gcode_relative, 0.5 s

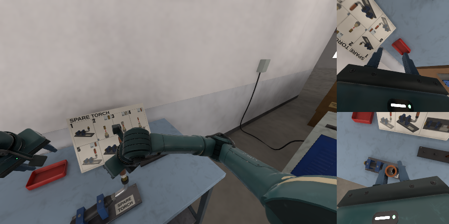R 431 24 213, 49 33 -81, 56 -83 1, 26. L 513 251 265, 55 4 -83, -56 76 -34, 56. Base. Camera 114 -35 572, 82 -34 -46, -39 -92 0

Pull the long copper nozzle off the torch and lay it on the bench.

T1 G91 G1 X18.5 Y-47.9 Z58.1 A0.0 B0.0 C-4.5 S0.1
T2 G91 G1 X-3.5 Y-10.2 Z1.0 A1.6 B1.5 C-3.4 S55.5
